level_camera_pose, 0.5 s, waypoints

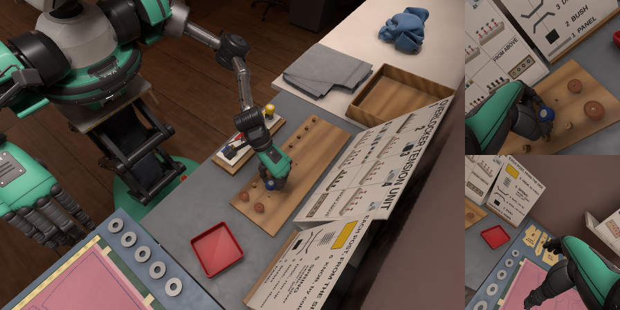R -289 403 188, 0 100 0, 76 0 -65, 96, tips 15 -12 123, 21 106 124, 4 106 125, -13 107 122, -28 104 102. L 100 697 391, 0 100 -1, -76 0 65, 15, tips 15 -25 124, 15 -65 125, 6 -43 71, -10 -40 62, -21 -39 56. Base. Camera 1525, -2 81 58, 100 3 0
R428601297500600500576500435096t500500500i500500500m500500500r500500500l500500500 L525674348500600499424500565015t500500500i500500500m500500500r500500500l500500500 B500500500

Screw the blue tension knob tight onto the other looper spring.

L525672348500600499424500565000t501486496i502513496m500500495r500499495l500499496
